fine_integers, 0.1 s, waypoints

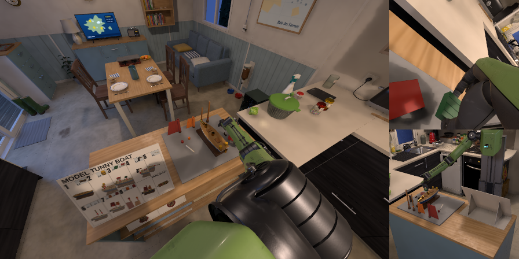R 335 -605 58, -25 8 -96, -38 -92 2, 23, tips 15 20 124, 15 72 125, 7 44 64, -10 42 57. Base. Head -37 49. Camera 112 -47 794, 53 -39 -75, -60 -80 0
33510,-60476,5790,-30207,6055,4104,2330,1512,1974,12410,1540,7211,12534,662,4397,6424,-1001,4169,5668,0,0,0,-6427,8525

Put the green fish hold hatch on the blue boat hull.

34822,-61371,9557,-29996,6786,4268,965,1587,2865,12262,1661,6382,12397,661,4394,6349,-998,4168,5661,0,0,-5,-6412,8529
